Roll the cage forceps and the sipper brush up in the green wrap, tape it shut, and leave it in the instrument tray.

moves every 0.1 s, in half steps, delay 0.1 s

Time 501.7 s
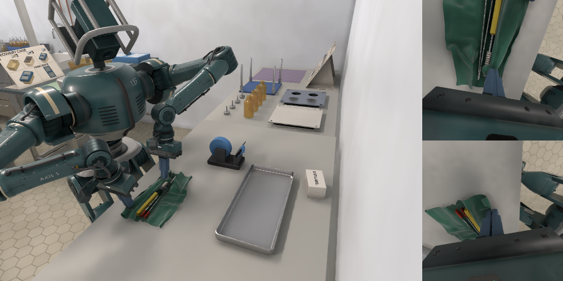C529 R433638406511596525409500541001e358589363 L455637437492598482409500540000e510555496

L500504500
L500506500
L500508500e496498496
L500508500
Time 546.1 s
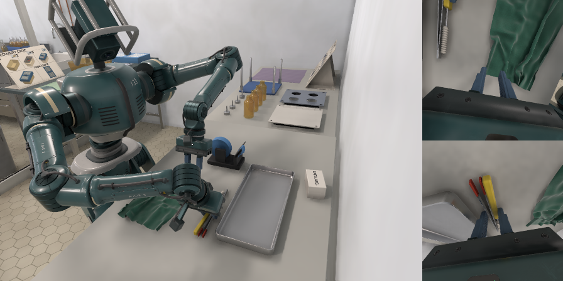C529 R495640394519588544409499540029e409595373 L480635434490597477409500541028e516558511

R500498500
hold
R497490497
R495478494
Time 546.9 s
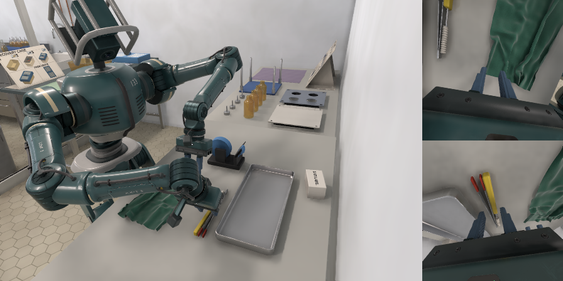C529 R493634393520588543409500541033e406592371 L480635434490597477409500541028e516558511

R433496485485500508500e446486473
R430496485484500506500e445486475
R429498484484500506500 L501504501
R430496482485500508500 L506504500
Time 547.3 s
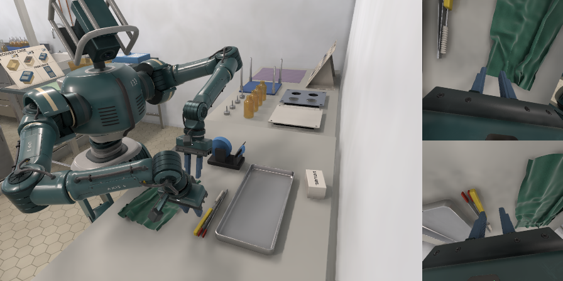C529 R479633390516593534409500541029e395589365 L480635434490597477409500541028e516558511

R430498482484500509500 L507506502
R433500483485500508500 L508506500
R445508487491498505500 L508506500
R459516491 L508506500
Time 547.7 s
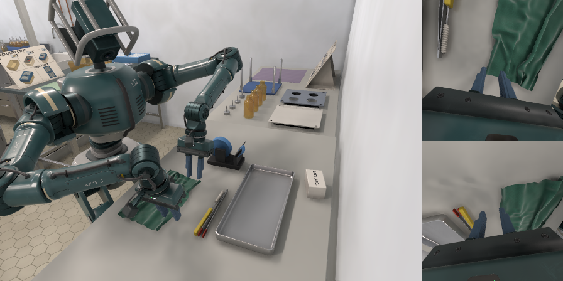C529 R465633386511597524409500541029e384587362 L481636434490597477409500541028e517559512

R466522496 L508506500
R472522496 L507506499
R482520498 L503510500
R492518500 L501514501
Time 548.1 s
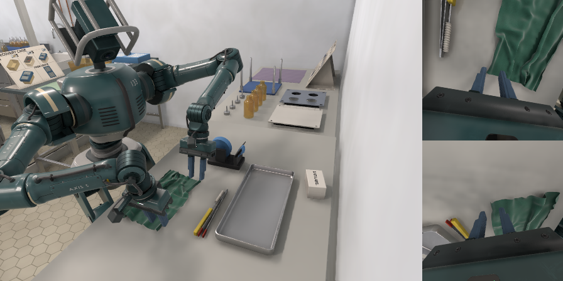C529 R459637385510597523408500540029e379589362 L483637434490597477409500541028e517560512

R500514500 L500516500
R500514500 L500514500
hold
R500504500
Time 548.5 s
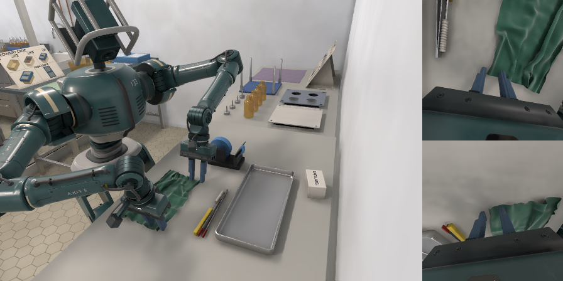C529 R458640385510597523408500540029e378590362 L483640434490597477409500541028e517561512

hold
hold
R500500500500500500495 L500502500500500500495
hold
R500500500500500500495 L500500500501500501495
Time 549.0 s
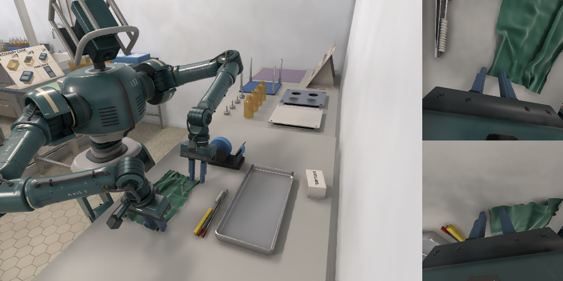C529 R458640385510597523408500540024e378590362 L483640434490597477409500541023e517561512

R500500500500500500495
R500500500500500500495 L500502500500500500495
R500500500500500500495
R500500500500500500495 L500500500500500500496
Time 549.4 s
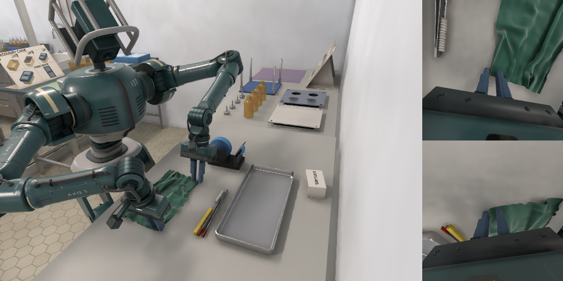C529 R458640385510597523408500540014e378590362 L483640434489597477409500541014e517561512

R500500500500500500496
R500500500500500500497 L500500500500500500497
R500500500500502500497
L500500500500500500497
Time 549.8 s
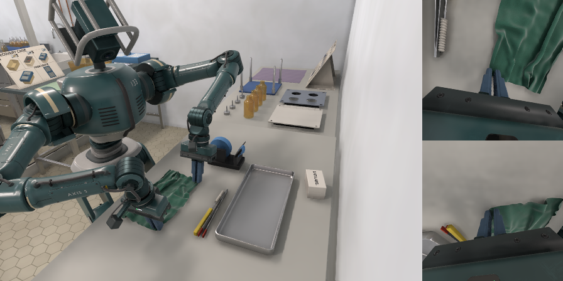C529 R458640385510597523409500541004e378590362 L483640434489597477409499541005e517562512

R500500500500500500497
hold
hold
hold
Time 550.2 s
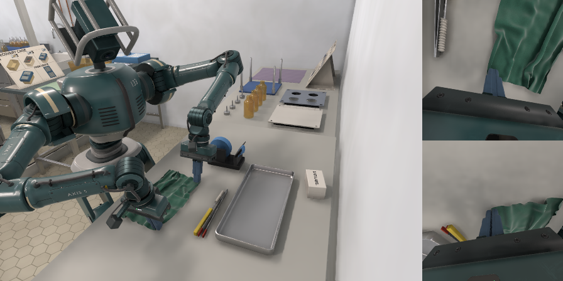C529 R458640385510597523409500541001e378590362 L483640434489597477409499541000e517562512

hold
R500500500500500500505 L500492500499500499510
L499484499499500499521
L502486496
L502496496501500501525
L503500494
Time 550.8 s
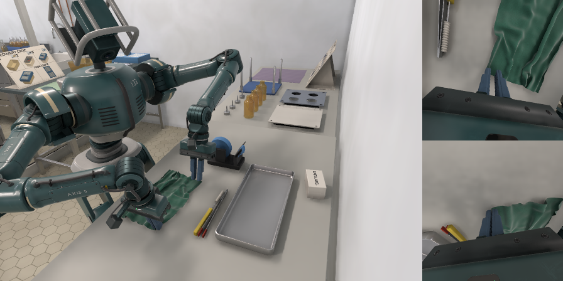C529 R458640385510597523409500541002e378590362 L483638434490597477409500541020e517561512

L503502494
L503506497
L500510500e497496494
L500512500e499496493
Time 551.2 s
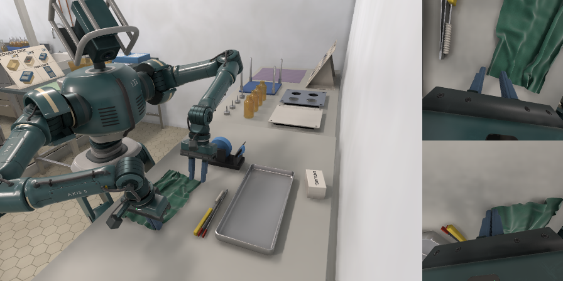C529 R458640385510597523409500541002e378590362 L483639433489597477409499541032e517561511

L499512499e500502494
hold
R500502500
hold
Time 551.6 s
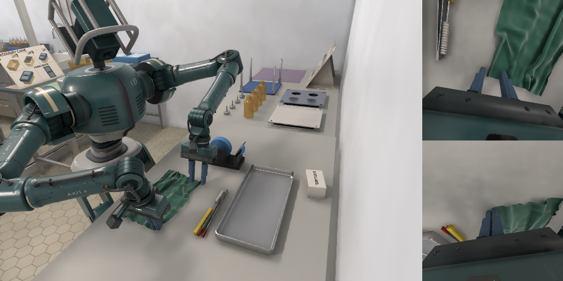C529 R458640385510597523409500541002e378590362 L483641433489597477409499541031e517561510

hold
L500504500501500499495
hold
L501504501499500499495
hold
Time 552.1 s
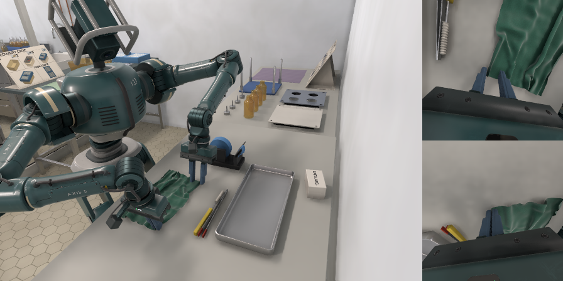C529 R458640385510597523409500541002e378590362 L483641433490597477409500541023e517561510

L501504501500500500495
hold
L500504500501500499495
hold
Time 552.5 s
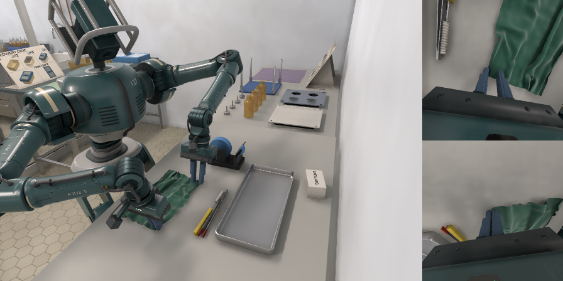C529 R458640385510597523409500541002e378590362 L483641433490597477409500541013e517561510

L503504500500500500496
hold
L501504501500500500497
L500504500
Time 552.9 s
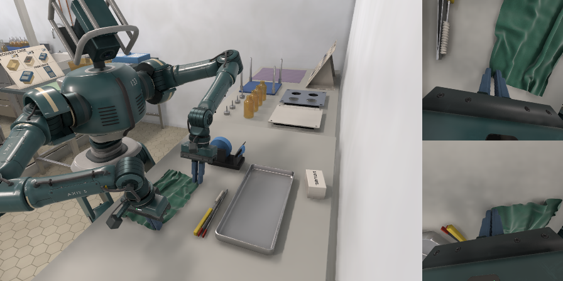C529 R458640385510597523409500541002e378590362 L483640433489597477409499540003e517561510

L500504500500500500497
hold
hold
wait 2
L501504501501500499505
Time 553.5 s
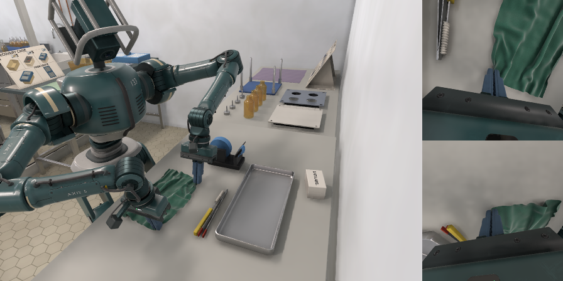C529 R458640385510597523409500541002e378590362 L483640433489597477409500540002e517561510

hold
hold
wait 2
R499484501 L497488506
R496470501 L494472508
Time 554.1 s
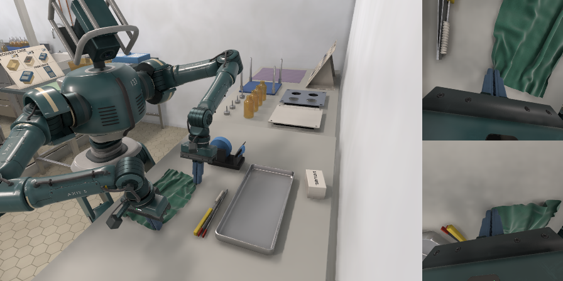C529 R458639385510597523409500541002e378590362 L483640433490597478408500540002e517560511

R493460501 L490460509
R491462502 L487456509
R485458508499500501500 L480452513
R477452513 L472450517
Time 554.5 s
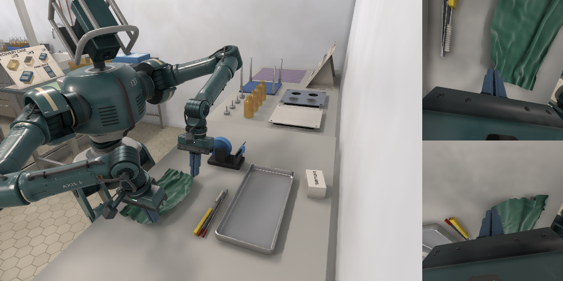C529 R456631386510597523409500541002e377587361 L480631435490597477408500540002e516556513

R472448514499500501500 L468448518501500499500
R471450513499500501500 L467448517
R473450511e482472498 L467450517503502500500
R473448511499500501500 L466452520503502500500
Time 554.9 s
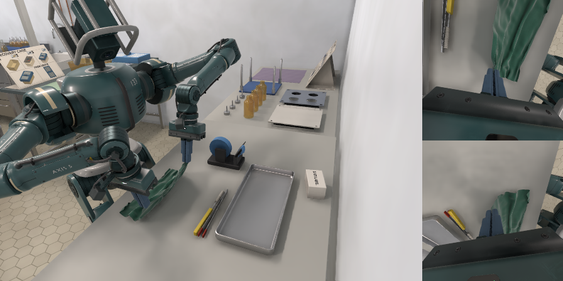C529 R450621388510597522409500541002e373582361 L474620439491597478409500541002e514550515

R471448513 L468452521503500500500
R471450513499500501500 L469452520e484466509
R471452513499500501500 L471452518503500500500e483466508
R471452513499500501500 L472452517
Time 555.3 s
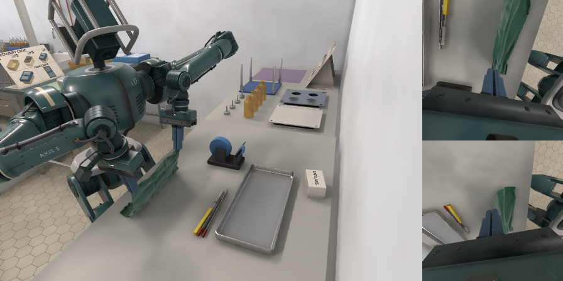C529 R443609391509598520409500541002e370578361 L466609444491598480409500541002e511543517

R470452511499500501500 L472452514501500499500
R470452514499498501500 L474452513501500499500
R470452514499498501500 L471452513
R471456513499500501500 L474456513503500500500
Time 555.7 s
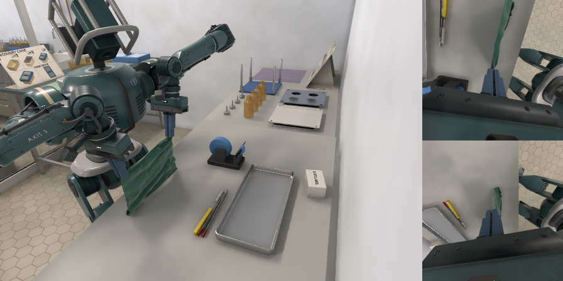C529 R438600394508598519408500540002e367574361 L461600446492598481409500541002e509538518

R483472508 L484472509
hold
L500500500
hold
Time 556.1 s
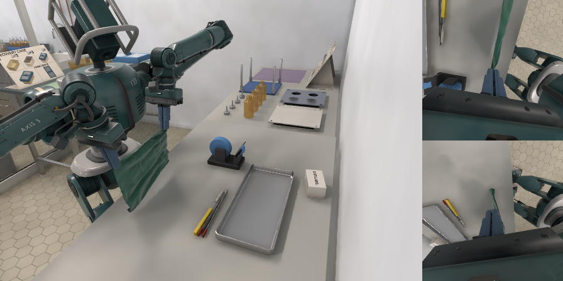C529 R436596395508598519409500541002e367572361 L459597447491598482409500541002e507536519

hold
hold
hold
hold
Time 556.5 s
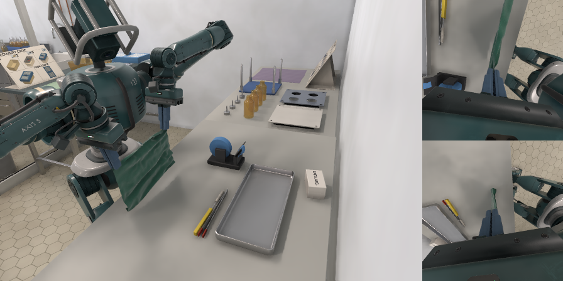C529 R436596395508598519409500540002e367573361 L459597447491598482409500541002e507536519

hold
hold
hold
hold
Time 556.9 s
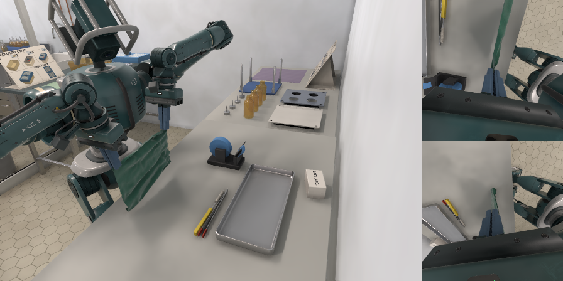C529 R436596395508598519409500540002e367573361 L459597447491598482409500541002e507536519

hold
hold
hold
hold
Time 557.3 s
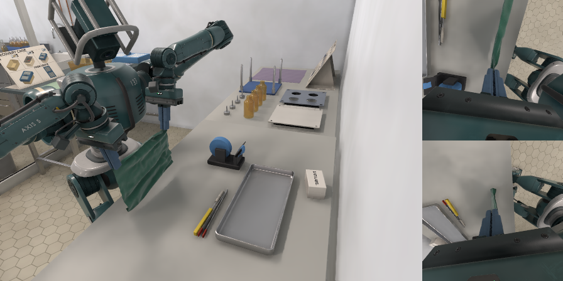C529 R436596395508598519409500540002e367573361 L459597447491598482409500541002e508536519

hold
hold
hold
hold
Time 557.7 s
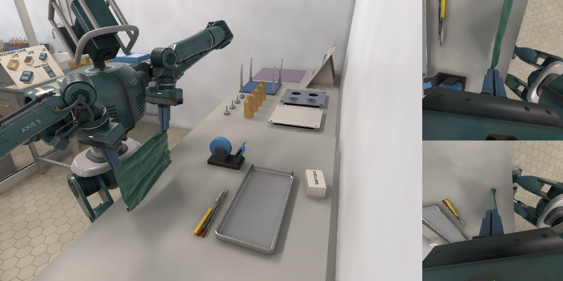C529 R436596395508598519409500540002e367573361 L459597447491598482409500541002e507536519

hold
R499508501 L497510503
R497518503 L496518504
R494524503 L494524503
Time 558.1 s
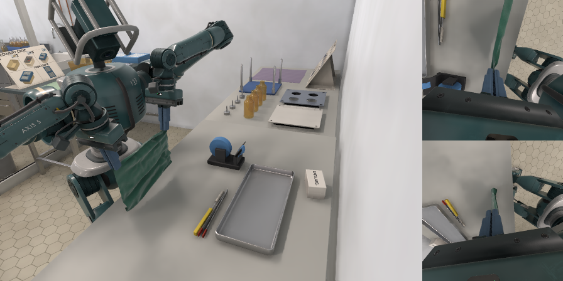C529 R435599395508598519409500540002e366573361 L459599448491598482409500540002e508536518

R496526501 L496524501
R504528496 L506526497
R515530492 L517530492
R522530491 L523532490
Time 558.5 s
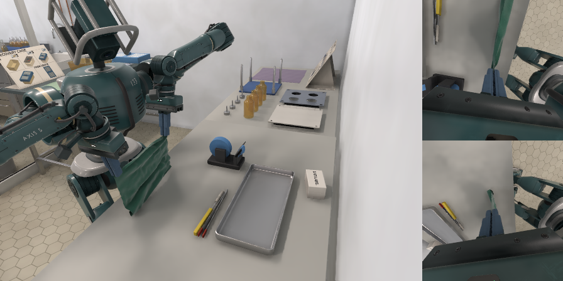C529 R437605394508598519409500540002e365576361 L460605447491598482409499541002e509539517

R523532490e510506499 L523532490
R528534486 L527532489
R535536485 L535536488
R538538485 L536540486e507520499
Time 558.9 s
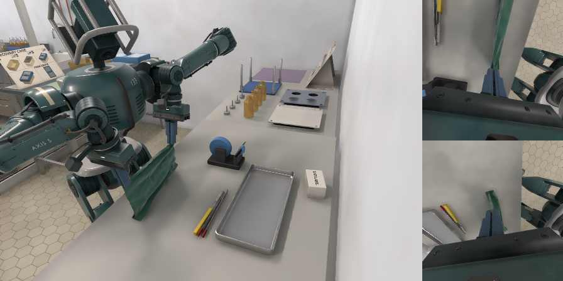C529 R442611392508598519409500540002e369578361 L466611445491598482409499541002e512543516

R538536485 L535540485
R536536483 L536538483
R539538483 L538540485
R538540485 L539540483
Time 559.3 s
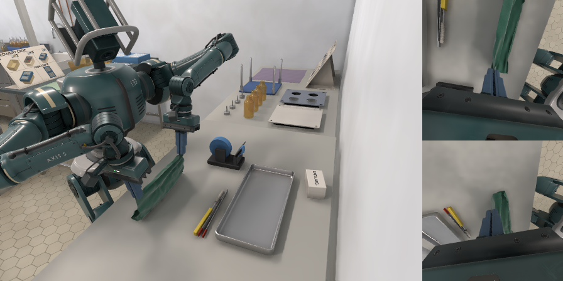C529 R450619389508598519409500540002e375581361 L473619441491598482409499541002e513548516

R535540485 L536538483
R535540485e524508503 L535538482
R538540485 L535538485
R538538485 L536540483
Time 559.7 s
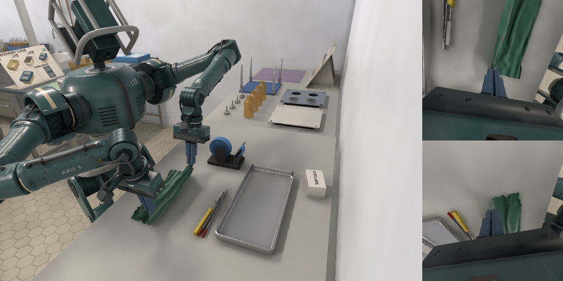C529 R458627386508598519409500540002e380584362 L481627438491598482409499541002e515553514

R535536485 L536538483
R530528486 L532530485
R528522486 L526522487
R525518488 L523520490
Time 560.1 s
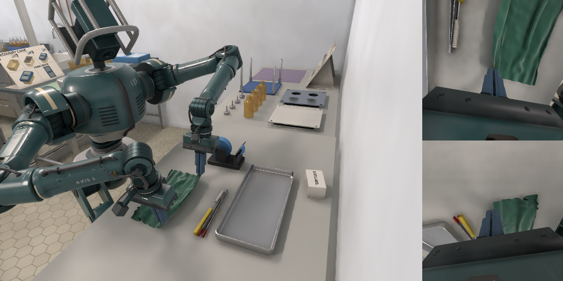C529 R465634382508598519409500540002e386586363 L488634434491598482409499541002e517558513

R525520488 L525520488
R525520488 L526520490
R523520490 L526518490
R519516491 L522512491
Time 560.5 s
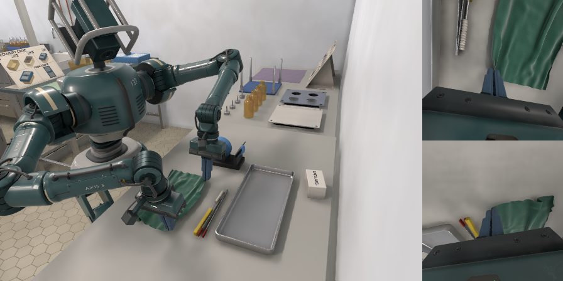C529 R469637380508598519409500540002e390588364 L492638433491598482409500541002e517561512

R516510491 L516508491
R515506492 L513506494
R515504492 L513504494
L510502496
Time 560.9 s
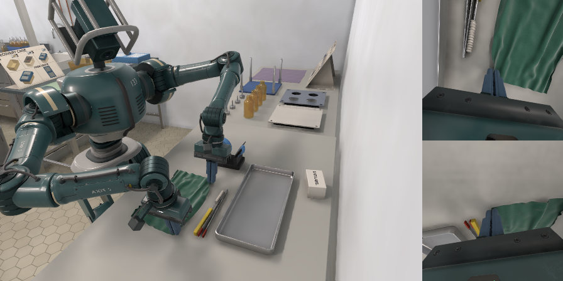C529 R473639378508598519409500540002e393589365 L496639431491598482409500541002e517563511

R504500499
R500500500 L500500500
hold
R500500500500500500515 L500500500500500500515
R501498499500500500508 L501500499500500500508
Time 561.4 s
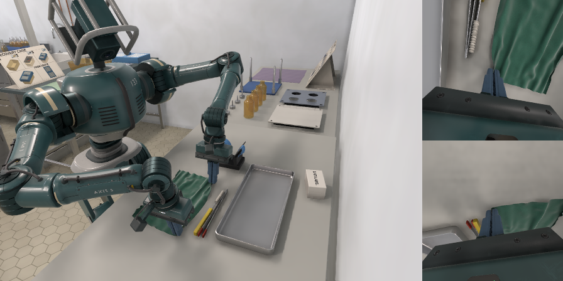C529 R473639378508598519409500540002e393589365 L496640431491598482409500541002e517563511

R504496499500500500510 L503498497500500500507
R504488499 L504490499
R506480500500500500505 L503480500500500500507
R506476500 L503474500e496480504
